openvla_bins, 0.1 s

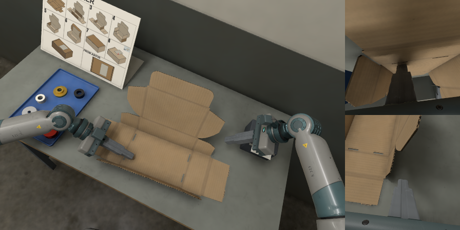R 207 93 819, -62 22 75, 32 -80 50, 0. L -156 146 806, 74 53 40, 30 -81 51, 0. Camera 806, 14 -49 -86

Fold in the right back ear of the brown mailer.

121 130 135 128 128 128 0 128 128 128 128 128 128 0
